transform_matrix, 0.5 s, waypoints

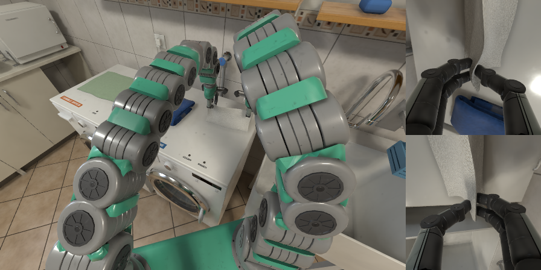R 579 -397 91, 13 -17 -98, 80 -57 21, 1, tips 0 -10 144, 12 9 145, -12 8 146. L 692 -235 90, 17 -18 -97, -79 56 -24, 0, tips 0 8 144, 12 -9 145, -12 -7 146. Camera 26 -19 639, 64 -16 -75, -24 -97 0
right matrix: 0.590 0.796 0.133 0.579 0.805 -0.569 -0.166 -0.397 -0.057 0.205 -0.977 0.091; gripper: 0.001; thumb: 0.000 -0.010 0.144; index: 0.012 0.009 0.145; middle: -0.012 0.008 0.146
left matrix: -0.586 -0.791 0.173 0.692 -0.809 0.560 -0.177 -0.235 0.044 -0.244 -0.969 0.090; gripper: 0.000; thumb: 0.000 0.008 0.144; index: 0.012 -0.009 0.145; middle: -0.012 -0.007 0.146

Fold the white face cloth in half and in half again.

right matrix: 0.736 0.674 0.062 0.583 0.640 -0.662 -0.390 -0.460 -0.222 0.327 -0.919 0.121; gripper: 0.000; thumb: 0.000 0.021 0.124; index: 0.012 -0.015 0.133; middle: -0.012 -0.018 0.132
left matrix: -0.747 -0.627 0.222 0.721 -0.650 0.620 -0.440 -0.317 0.138 -0.473 -0.870 0.121; thumb: 0.000 -0.022 0.124; index: 0.012 0.015 0.133; middle: -0.012 0.018 0.132
